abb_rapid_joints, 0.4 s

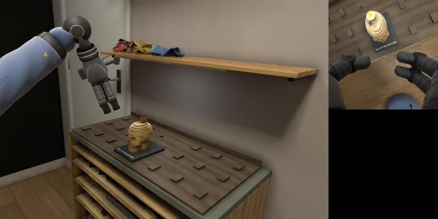R joints 16 21 -10 109 56 -106 89, 776 -411 222, 39 -10 -92, -64 -75 -19, 45, tips 0 -34 158, 15 33 160, -15 33 160. Torso joints 946. Base. Camera 193 -950 441, 84 47 -28, 50 -86 4
MoveAbsJ [15.5,20.7,-9.9,109.3,56.0,-105.7,89.1], vmax, fine, tool0;
g_MoveTo 44.9;
Set_thumb [0.0,-34.4,158.4];
Set_index [15.2,33.1,160.1];
Set_middle [-15.2,33.0,160.1];
Set_torso [946.2];
Set_base [0.0,0.0,0.0];

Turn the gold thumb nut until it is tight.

Stop;
